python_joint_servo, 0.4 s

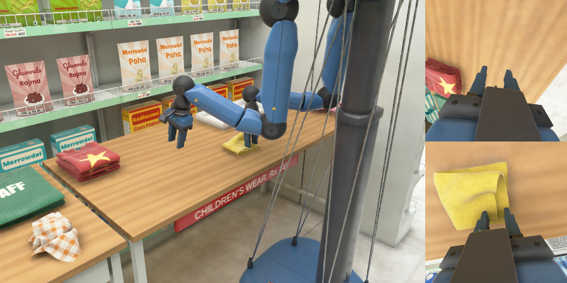R joints -41 -4 104 -2 -101 45, 327 -10 829, -1 -5 -100, -8 -100 5, 36. L joints 32 -6 125 9 -106 -122, 389 371 943, 26 -1 -97, -96 5 -26, 40. Torso joints 737. Base. Camera -518 1152 1454, 62 -67 -40, -74 -68 -1
right.servo_j([-0.715, -0.075, 1.809, -0.033, -1.770, 0.792])
right.gripper.move(0.036)
left.servo_j([0.563, -0.101, 2.178, 0.158, -1.856, -2.124])
left.gripper.move(0.040)
torso.move(0.737)
base.move(0.000, 0.000, 0.000)

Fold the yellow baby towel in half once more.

right.servo_j([-0.724, -0.068, 1.802, -0.033, -1.769, 0.801])
right.gripper.move(0.021)
